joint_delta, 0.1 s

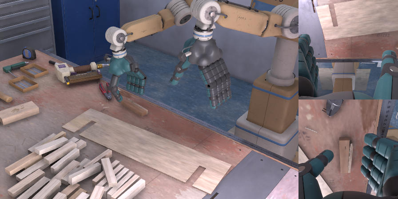R joints 29 36 49 -141 91 -10, 512 -494 67, -10 14 -99, -99 8 11, 68, tips 0 -49 180, 43 45 183, 14 45 183, -14 45 183, -43 45 183. L joints 68 -13 45 4 -107 119, 626 -61 295, 0 0 -100, 0 -100 0, 156, tips 0 97 180, 43 -93 183, 14 -93 183, -14 -93 183, -43 -93 183. Torso joints 680. Camera 1590 528 886, -67 -55 -50, -65 76 3

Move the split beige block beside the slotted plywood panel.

R504497487498494495501t500500500i500501500m500501500r500501500l500501500 L501501498501501500500
